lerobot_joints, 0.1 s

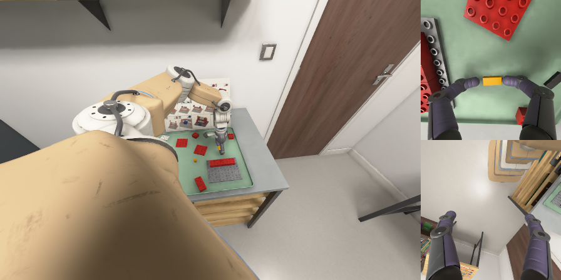R joints 150 27 -103 114 -83 54 84, 283 -200 420, 0 0 -100, 0 100 0, 126, tips 0 -74 146, 0 74 147. L joints 81 55 -113 74 -58 2 2, 379 480 2, 0 0 -100, 33 94 0, 38, tips 0 28 130, 0 -27 130. Torso joints 562. Base. Head 58 46. Camera 61 70 613, 37 59 -72, 84 -54 0
{"right_j1.pos": 150.1, "right_j2.pos": 26.8, "right_j3.pos": -103.1, "right_j4.pos": 113.7, "right_j5.pos": -83.4, "right_j6.pos": 54.2, "right_j7.pos": 83.7, "right_grip.pos": 100, "right_thumb_x.pos": 0.0, "right_thumb_y.pos": -74.4, "right_thumb_z.pos": 146.1, "right_index_x.pos": 0.0, "right_index_y.pos": 73.6, "right_index_z.pos": 146.7, "left_j1.pos": 80.7, "left_j2.pos": 55.3, "left_j3.pos": -113.1, "left_j4.pos": 74.3, "left_j5.pos": -58.2, "left_j6.pos": 2.4, "left_j7.pos": 1.6, "left_grip.pos": 30, "left_thumb_x.pos": 0.0, "left_thumb_y.pos": 27.7, "left_thumb_z.pos": 130.1, "left_index_x.pos": 0.0, "left_index_y.pos": -26.6, "left_index_z.pos": 130.1, "t1.pos": 562.1, "forward.pos": 0.0, "left.pos": 0.0, "turn_left.pos": 0.0, "pan.pos": 57.6, "tilt.pos": 45.8}

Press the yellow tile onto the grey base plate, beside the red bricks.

{"right_j1.pos": 150.1, "right_j2.pos": 26.8, "right_j3.pos": -103.1, "right_j4.pos": 113.6, "right_j5.pos": -83.4, "right_j6.pos": 54.2, "right_j7.pos": 83.7, "right_grip.pos": 100, "right_thumb_x.pos": 0.0, "right_thumb_y.pos": -74.4, "right_thumb_z.pos": 146.1, "right_index_x.pos": 0.0, "right_index_y.pos": 73.6, "right_index_z.pos": 146.8, "left_j1.pos": 80.6, "left_j2.pos": 55.4, "left_j3.pos": -113.1, "left_j4.pos": 74.3, "left_j5.pos": -58.1, "left_j6.pos": 2.4, "left_j7.pos": 1.6, "left_grip.pos": 27, "left_thumb_x.pos": 0.0, "left_thumb_y.pos": 24.2, "left_thumb_z.pos": 130.1, "left_index_x.pos": 0.0, "left_index_y.pos": -23.6, "left_index_z.pos": 131.1, "t1.pos": 562.1, "forward.pos": 0.0, "left.pos": 0.0, "turn_left.pos": 0.0, "pan.pos": 57.6, "tilt.pos": 45.8}
